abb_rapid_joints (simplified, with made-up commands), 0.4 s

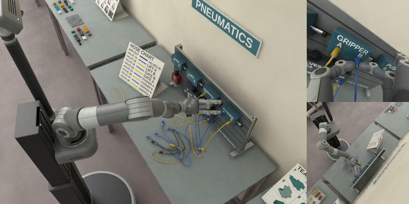R joints 26 61 40 107 14 -62 42, 834 100 277, 96 15 -23, 25 -83 50, 8, tips 0 -19 157, 30 109 169, 0 13 158, -30 111 167. Torso joints 953. Base. Camera 298 -835 1515, 14 63 -76, 97 -24 -2
MoveAbsJ [25.9,61.1,40.0,106.8,13.5,-61.9,41.7], v10, fine, tool0;
g_MoveTo 8.2;
Set_thumb [0.0,-18.8,157.4];
Set_index [30.3,108.8,169.2];
Set_middle [0.0,12.8,158.0];
Set_ring [-30.3,111.3,167.3];
Set_torso [953.2];
Set_base [0.0,0.0,0.0];

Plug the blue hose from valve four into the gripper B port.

MoveAbsJ [28.1,54.7,41.8,116.8,20.2,-65.9,41.7], v150, fine, tool0;
g_MoveTo 39.5;
Set_thumb [0.0,-35.1,158.1];
Set_index [30.3,125.1,156.8];
Set_middle [0.0,27.5,160.2];
Set_ring [-30.3,124.8,157.3];
Set_base [0.1,0.0,0.0];
